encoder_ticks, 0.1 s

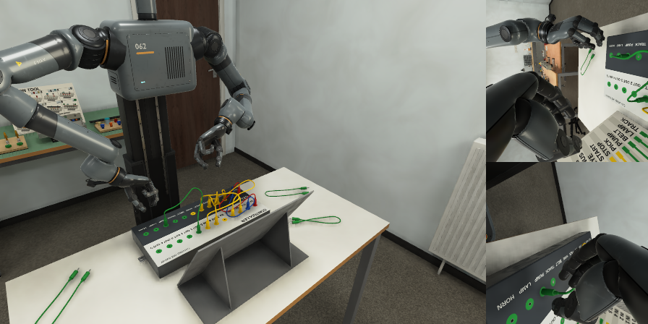R joints 53 76 -120 131 133 14 -141, 243 -165 142, 51 16 -84, -37 93 -5, 25, tips 17 26 124, 25 68 125, 6 67 125, -13 41 67. L joints -12 44 -27 124 -109 43 70, 365 31 295, 68 -29 -67, 40 92 0, 25, tips 17 -26 124, 25 -68 125, 6 -67 124, -13 -41 67. Torso joints 904. Base. Camera 1104 -448 763, -68 57 -46, 63 77 2
2648,2916,684,3543,3560,2208,440,25,17,26,124,25,68,125,6,67,125,-13,41,67,1912,2550,1737,3459,805,2536,2841,25,17,-26,124,25,-68,125,6,-67,124,-13,-41,67,904,0,0,2048

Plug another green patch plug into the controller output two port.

2684,2970,662,3583,3620,2219,466,25,17,26,123,25,68,125,6,68,125,-13,41,67,1981,2522,1733,3444,788,2580,2890,25,17,-26,123,25,-68,125,6,-68,124,-13,-41,67,904,0,0,2048
